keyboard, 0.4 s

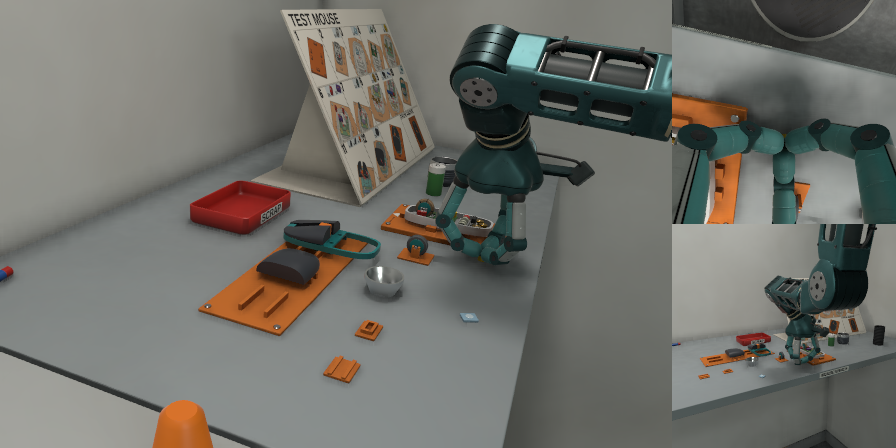R 205 297 660, 0 100 0, -65 0 -76, 4, tips 0 -9 138, 9 5 137, -9 5 137. Base. Camera 307, 3 38 93, 100 -8 0

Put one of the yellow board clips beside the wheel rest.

> f3 w1 x4
